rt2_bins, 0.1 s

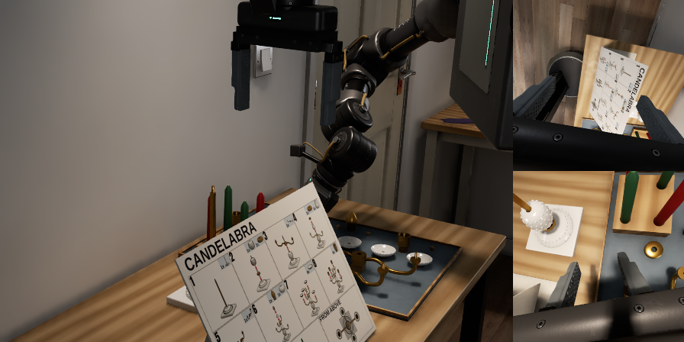R 414 -260 934, 58 -6 -81, -12 -99 -1, 51. L 419 295 1308, 0 0 -100, 87 -50 0, 110. Camera 399 1167 1507, 5 -95 -31, -100 -7 3

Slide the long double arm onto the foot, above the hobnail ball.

0 121 124 127 127 129 120 137 128 128 128 128 128 128 0
